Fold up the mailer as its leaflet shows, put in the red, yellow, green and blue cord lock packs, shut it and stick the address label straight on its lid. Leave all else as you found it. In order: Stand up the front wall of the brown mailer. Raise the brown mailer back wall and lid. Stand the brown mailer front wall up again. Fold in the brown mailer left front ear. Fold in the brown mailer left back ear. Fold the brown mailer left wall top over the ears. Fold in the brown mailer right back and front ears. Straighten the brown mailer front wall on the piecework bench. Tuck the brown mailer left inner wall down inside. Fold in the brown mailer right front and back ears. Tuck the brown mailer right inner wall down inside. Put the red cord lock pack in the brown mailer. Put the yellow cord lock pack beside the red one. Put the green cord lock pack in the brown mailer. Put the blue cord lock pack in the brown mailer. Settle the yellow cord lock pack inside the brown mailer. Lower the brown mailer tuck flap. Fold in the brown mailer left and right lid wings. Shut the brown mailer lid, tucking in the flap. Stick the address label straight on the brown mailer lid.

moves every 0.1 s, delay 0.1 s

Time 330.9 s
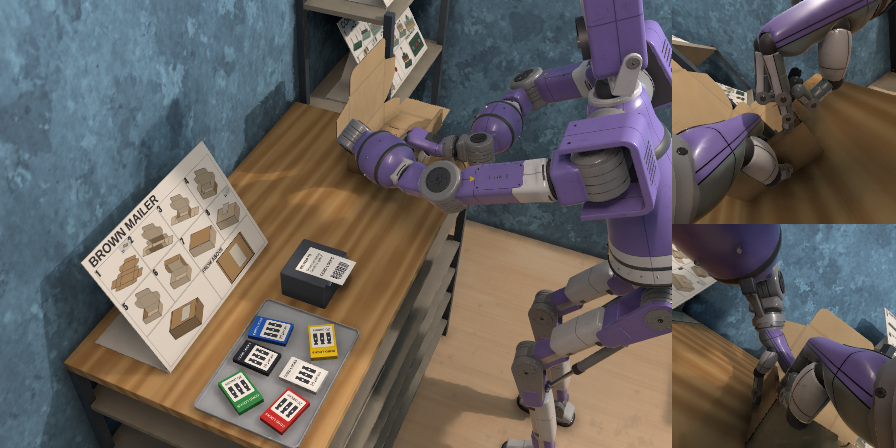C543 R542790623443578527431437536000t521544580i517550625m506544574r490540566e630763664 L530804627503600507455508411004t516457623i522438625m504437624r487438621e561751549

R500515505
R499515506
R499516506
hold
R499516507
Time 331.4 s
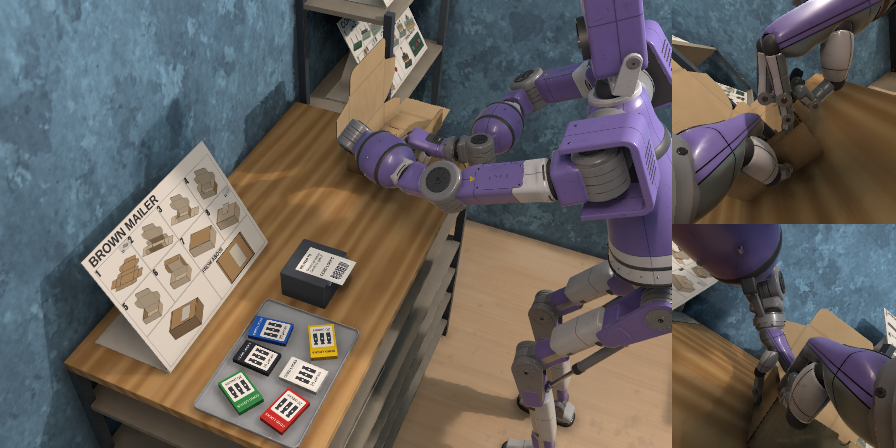C543 R542790623443577527431437535000t521544580i516552626m506544574r490540566e631764664 L530804627503600507455508411004t515457623i522438625m504437624r487438621e561751549

R499516507i500500499
hold
Ri500499499
Ri500499499
Ri500498499
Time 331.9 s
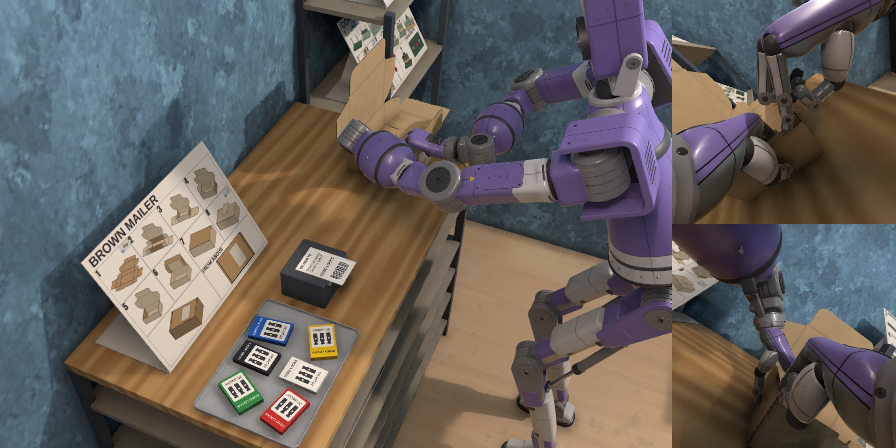C543 R542790623443577527431437535000t521544580i516553626m506544574r490540566e631764664 L530804627503600507455508411004t515457623i522438625m504437624r487438621e561751549

Ri500498499 Lt501488495i499506498r501502499
Lt501490496i499504498m500502499
Ri500497499 L500505502t501492497i500503499m500501500
Lt501493498i500503499r500501500
L500504503t501494498i500502500m500501500
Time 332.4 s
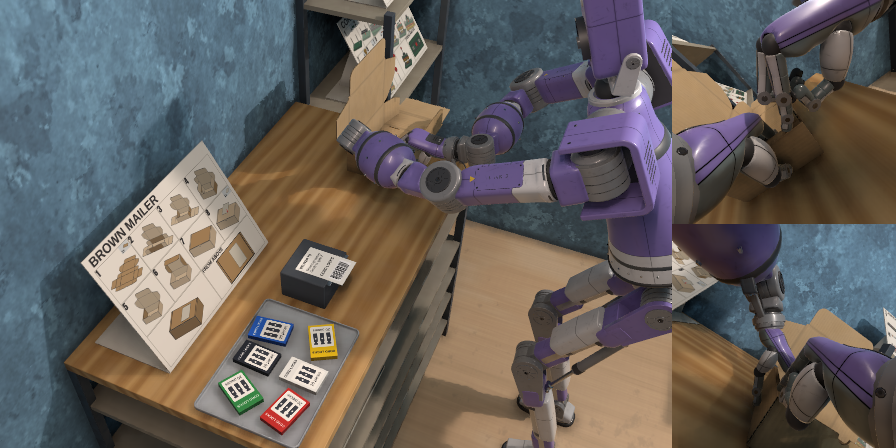C543 R542790623443577527431437535000t521544580i516552626m506544574r490540566e631764664 L530804627503600507455507411005t515457623i521437625m504437624r488437621e561751549

Ri500497498 Lt501495498r500501500
hold
Ri500496498 Li500501500
L500503502m499500500
Lt500495499
Ri500496498 Li500501499
R500517505
R500518505 Lm501500500
R500519506
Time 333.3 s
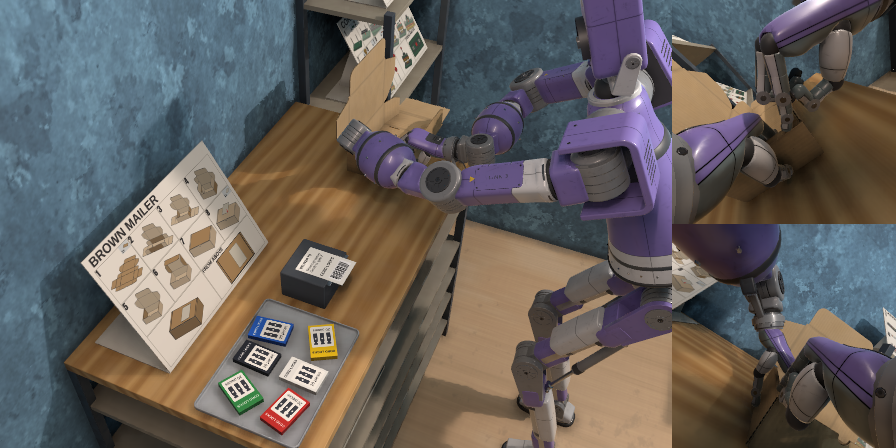C543 R542790623442577527431436535000t521544580i517551625m506544574r490540566e631764664 L531804627503600507455507411007t515458623i521437624m503437624r488437622e561751549

R500520506
R501520505i501496498
R501521505
Ri501495498 Lt501495498
hold
Ri501493497
hold
R499519506i501492497
R499515506i501492497
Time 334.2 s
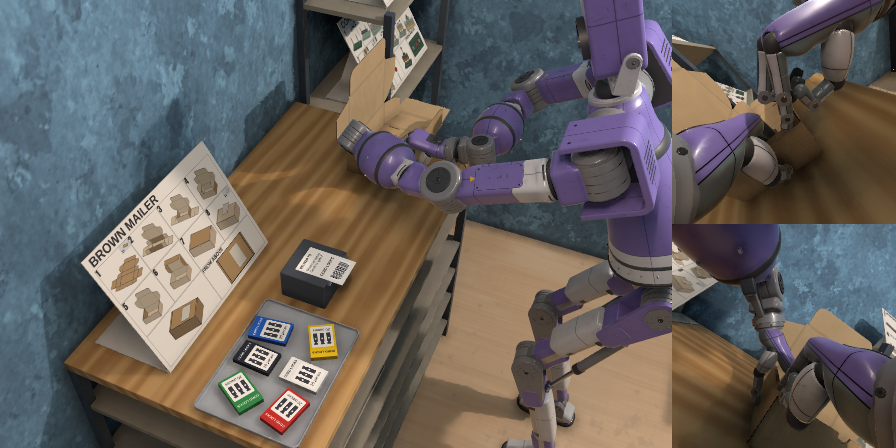C543 R542790623442577527432436535000t521544580i517553626m506544574r490540566e631764664 L531804627503600507455507411007t515458623i521437624m504436624r488437622e561751549

R500508506i501492497e498497502
R501500503i501492497
R503491500 Li500501500
R506483499i500496498
R507479501i500498499
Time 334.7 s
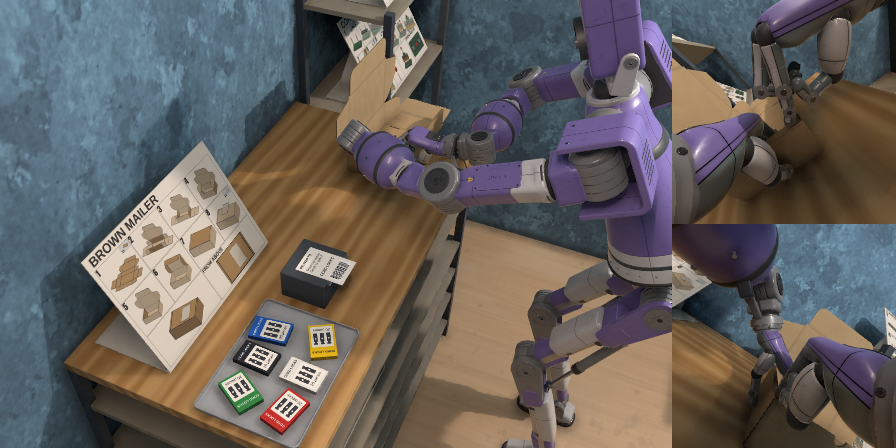C543 R543788624445579527430438536000t521544580i518545623m506544574r490540566e630763664 L530805627504600506455507411006t516458623i522437624m504436625r488437622e561751549

R505486501i500499500
Ri500501500
hold
hold
Ri500502501
hold
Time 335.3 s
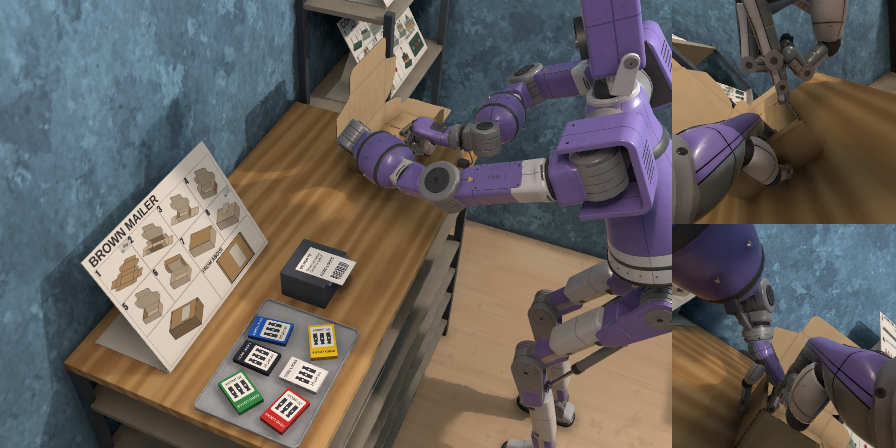C543 R545782624445579528430438536000t521543580i518544623m506544574r490540566e630761666 L530805628504600506455507411007t516458623i522437625m504436625r488437622e561751549

R501501499e498497500
Ri499502501
R500500499
hold
hold
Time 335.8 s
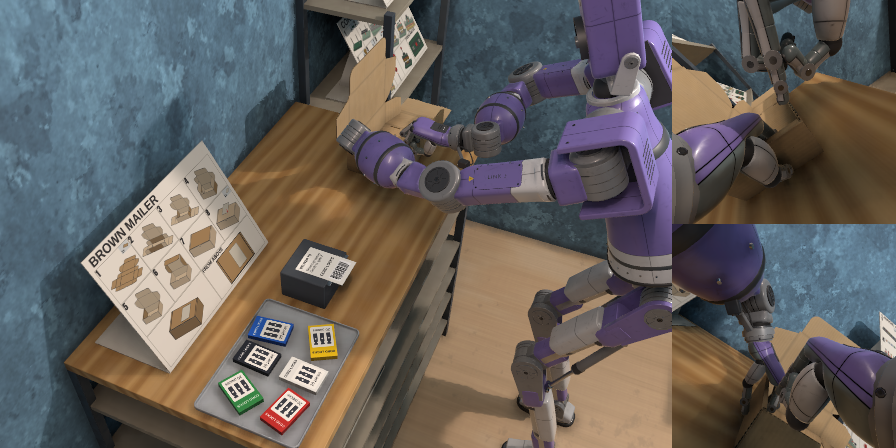C543 R545782623445579527430438536000t521544580i517546624m506544574r490540566e630760666 L531805628504600506455507411007t516458623i522437625m504436625r488437622e561751549

R508496510498500495500 Lt501493497i500503499
R516492519495500490500 L500500500t502483493i499509498m500504499r500503499
R519491522494500489500 Lt503473486i499515495m500507497r500505498
R519493522494500489500 Lm500507497
R518494521494500489500e518481519 L501500499i499515494m500508497
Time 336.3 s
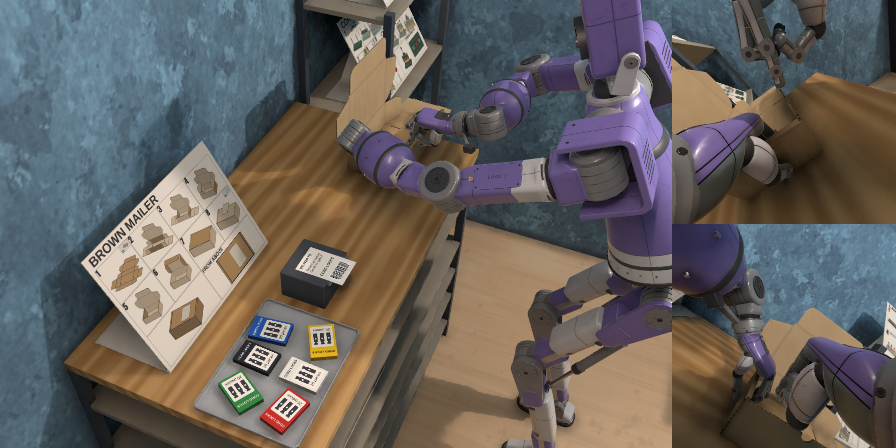C543 R551780630454586523423449539000t521544580i517546624m506544574r490540566e635756672 L531805628504600506455507411004t516456622i521437625m504437625r487437622e561751549

R518495522495500489500 L503500496
R519495524495499489500 L507501493
R520497523495499490500 L510501490
R521499525495498490500 L513500487
R521501525495498490500 L513500485
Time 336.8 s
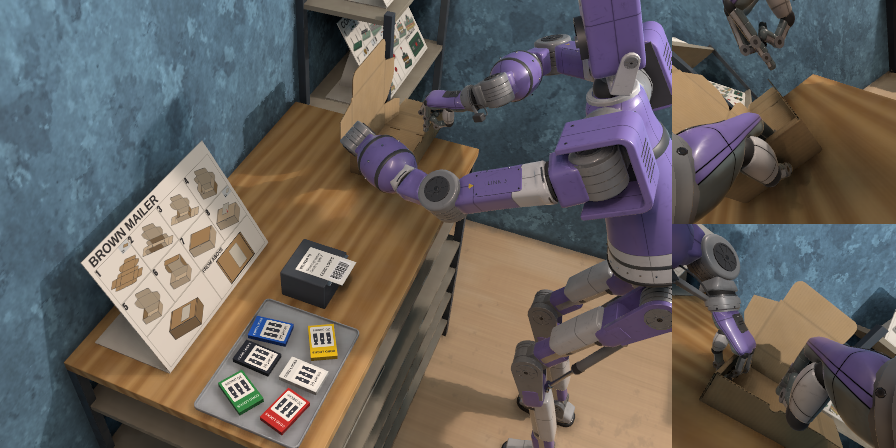C543 R562777642473595513415470542000t521544580i517546624m506544574r490540566e647746682 L533805625503600506455507411003t516456622i521437625m503437624r487438621e561754543

R522502527496498491500e533477512 L514500485
R522503527496497492500 L514500485i500517494m501506498
R522505527496497492500 L515500485e499504476
R521507526497497492500 L515501484
R518507524498497494500 L514500484
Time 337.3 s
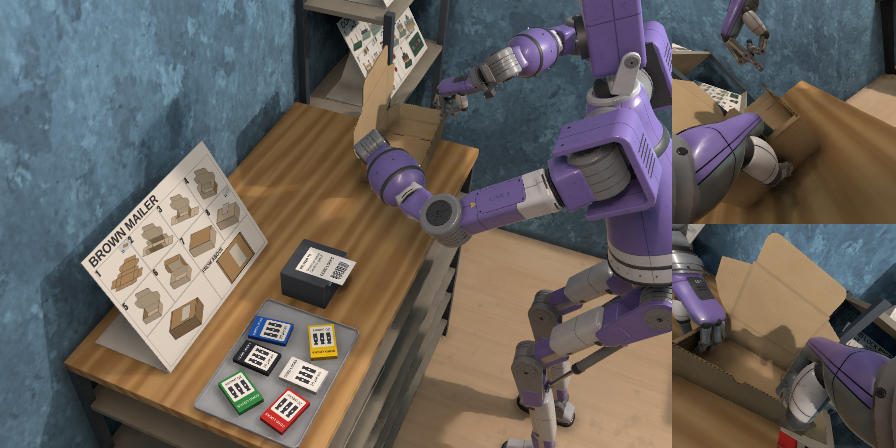C543 R574779655487599505409486540000t521544580i517546624m506544574r490540566e666735688 L540804617503600506455507411003t517455622i522436625m504438624r487439621e561758529

R515508524498497496500 L514500485
R513509525499498497500 L514500486
R512510525499498498500 L512500488
R511511526499497498500 L510501489
R510511526 L509501491
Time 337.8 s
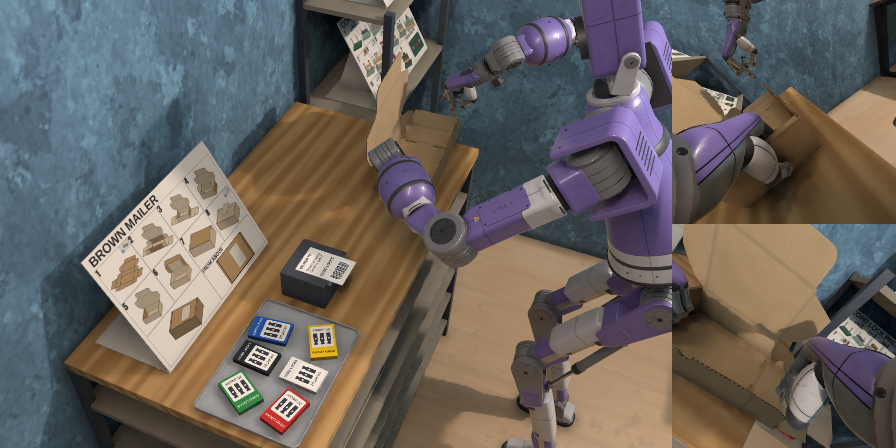C543 R584784670496600501406496535000t521544580i517546624m506544574r490540566e679729688 L549804609503600507455507411003t517456622i522437625m504438624r487439621e562761518

R510511526500498499500 L507500492t500475487
R510511526500498498500 L505500493
R510512525499498498500 L503500496
R509511523499498499500 L502501498
R505507514
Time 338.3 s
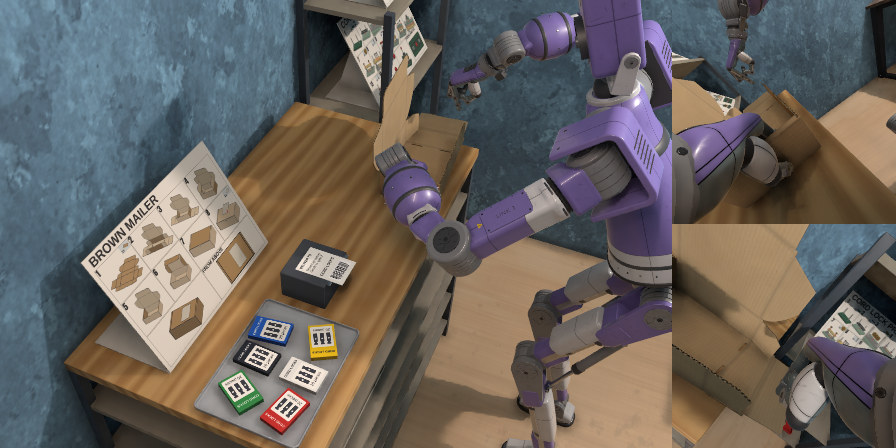C543 R589789683499600500405499531000t521544580i517546624m506544574r490540566e685725687 L552805605503600507455507411003t517455622i522436625m504438624r487439621e563762513

hold
R500500500
hold
R500500500
hold
L501500499
hold
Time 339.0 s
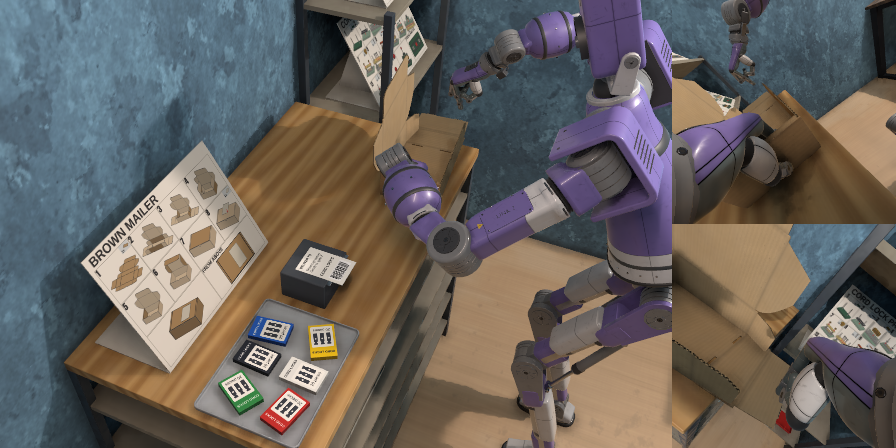C543 R590792688500600500405500530000t521544580i517546624m506544574r490540566e687725687 L553805604504600507455507411003t517455622i522436625m504438624r487439621e563762513

hold
Lt499475486r500501500
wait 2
Rt500500503i499506502m500500501
Rt498496521i497528505m499504513r500500505
Rt496475539i499557499m498525534r498509529
Rt496445534i502564487m497564537r497547547
Rt495427505i504552480m498577518r493580533
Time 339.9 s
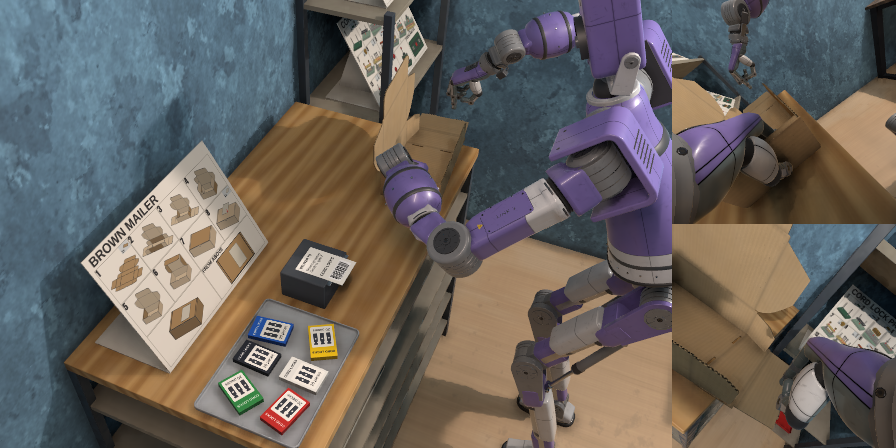C543 R590792688500600500405500530010t519538604i515577629m505550592r491540577e687725687 L553805604504600506455507411003t517455622i522436625m504438625r487439621e563762513

Rt498446488i503526484m500554499r498571509 Lt498476487i498518493r501502500
Rt497474487i504513490m501524494r503543490
Rt500489491m501509496r503517492
Rt501497496r502508495 Lr500503499
R499501500m500503498 Lt499487494i500509497m500503499r500502500
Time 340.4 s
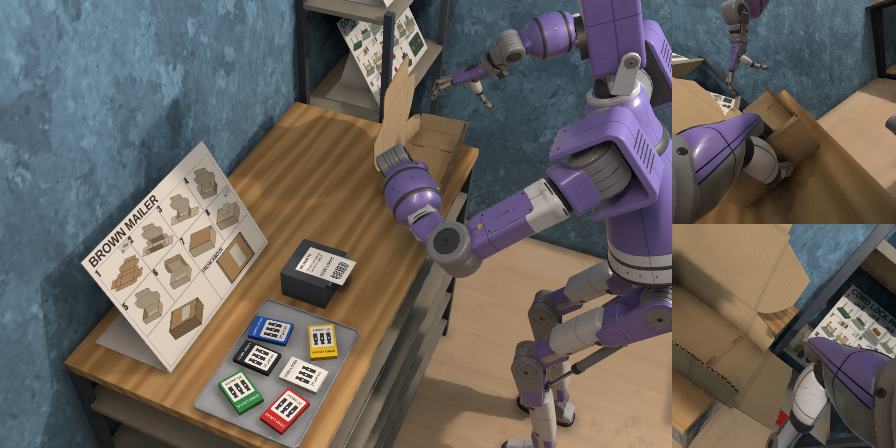C543 R590792688500600500405500530096t514465608i521629608m504628610r487627607e686725687 L553805604504600506455507411003t516455622i522436625m504438625r488439621e563762513

R496504500 Lt501500500i501500500m500501500r500499500
R493506500 L500499501499499501500t500501500i500499500m500499500
R492506500500501500500 L501497503496498502500t500501500i500499500m500498500r500498500
R492505499 L501495504494497502500t499501500i500498500m500498500r500497500
R492505499500501500500 L501494505493496503500t499502500i500497500m500497500r500497500
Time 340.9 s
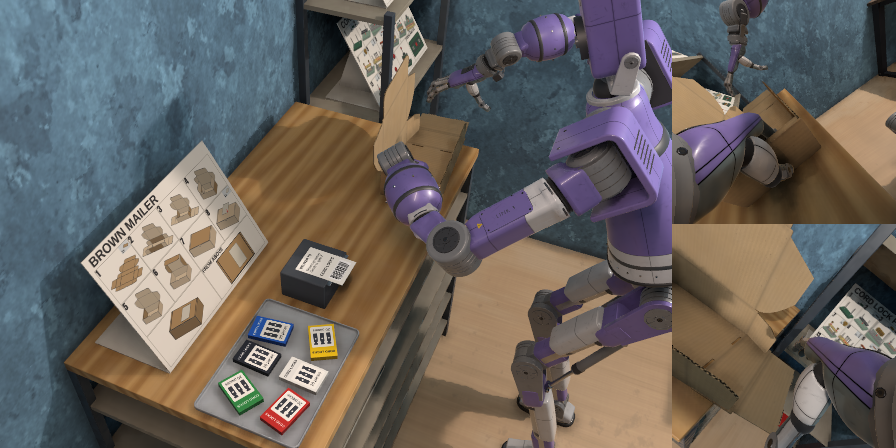C543 R588794688500600499405500531096t515464606i521630607m504630608r488631605e684727687 L553804605502600504456504410008t517458623i522434625m504436625r488438622e563761514

R492505500 L501495506493496503500t499515500i499491500m500492500r500492500
R492506500500501500500 L501498508492495504500t499525500i499486500m500487500r500488500
R493506500 L502501509491495504500t499526501i499483500m500483500r500484500
R493506499501501500500 L503501510492496503500t499521501i500483500m500482500r500483500
R493506499501501500500 L502502507494497502500t500518501i500483500m500482500r500483500
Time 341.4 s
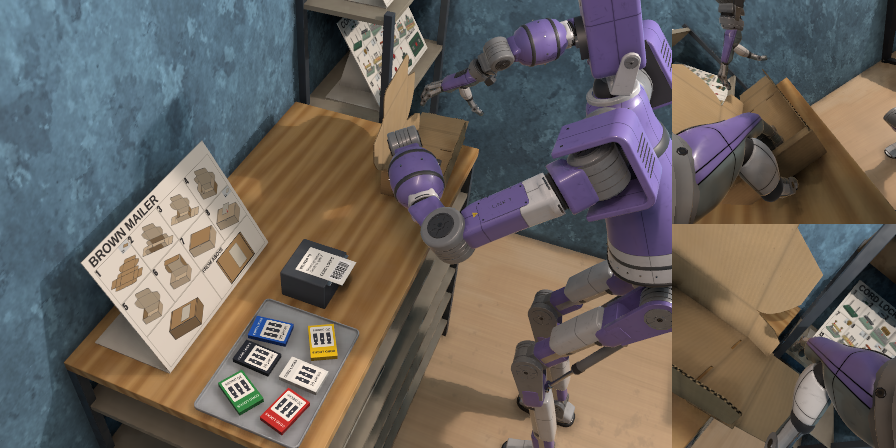C543 R583797687500600499405500532096t515464606i521630607m504630608r488631605e680731688 L553803608496599489464488407046t515481624i521419625m504421625r488423622e560758521

R493506498500501500500 L500504503t500517500i500485500m500483500r500484500
R494505497 L500506500t500517499i500484497m500483499r500483500
R494504494 L500507499t500514498i500488496m500487498r500490500
R495504493e493501501 L500506500t500508499i500494498m500494500r500492499
R495505492 L500507500i500500501
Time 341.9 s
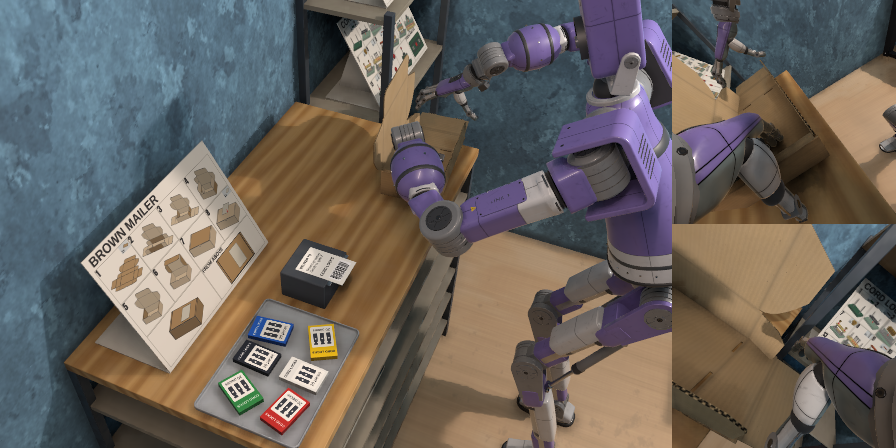C543 R580800686500600500406500533096t515464606i521630607m504630608r488631605e676734688 L554805609495599484467483407096t515509624i521393623m504396624r488397622e560758524

R496504493 L500508500i500503502
Lm500494500
R499501500 Li500502501
Lm499492500
Lm499491500
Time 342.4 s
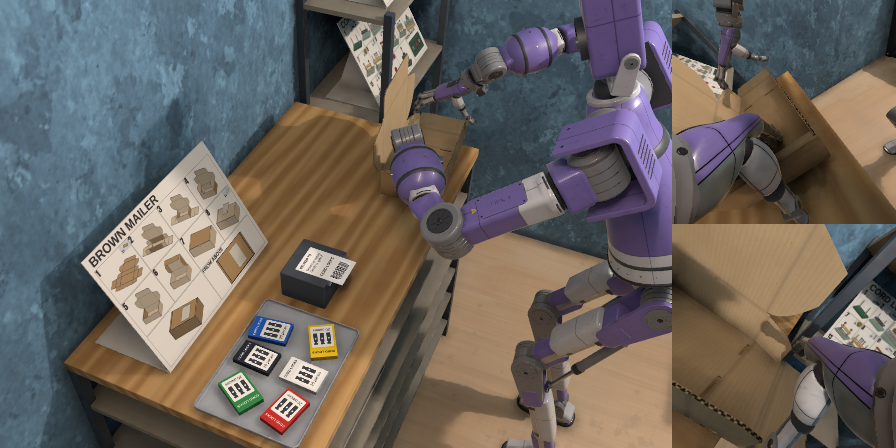C543 R579801683500600500406500533096t515464606i521630607m504630608r488631605e674734688 L554805610495599486467485407096t515512623i521394624m505397625r488393621e561759524

Lm499490500
hold
R499500502 Lm498489500
Lm498488500
Lm498487499
hold
Lm498486498
Lm497485498
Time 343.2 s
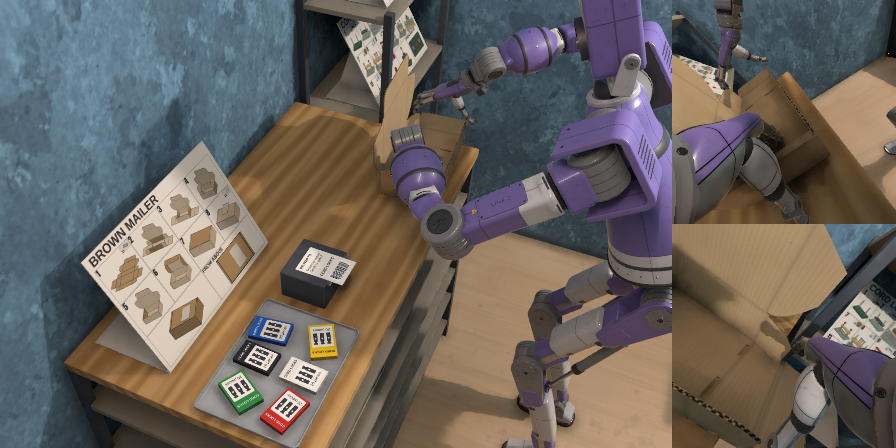C543 R578801683500600500406500533096t515464606i521630607m504630608r488631605e674734688 L554805610495599486467486407096t515512623i521395624m505396626r488393621e561759523

R498500502500501500500
R496500502 Lm497484497
R495501498
R495501493 Lm498491498
R495501490
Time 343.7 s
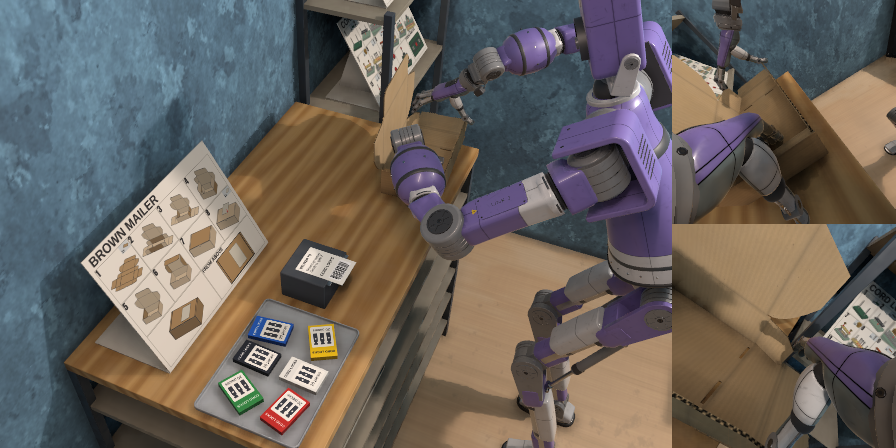C543 R577801683500600500406500534096t515464606i521630607m504630608r488631605e672735688 L554805610495599487467486407096t515512623i521395624m503390625r488393621e561759523

R495501488 Lm499492499
R494501487t506499500 Lm499492499
R493500486t510499500 Lm499493499
R494500490t513499500
R497501495t513499500 Lm498493499
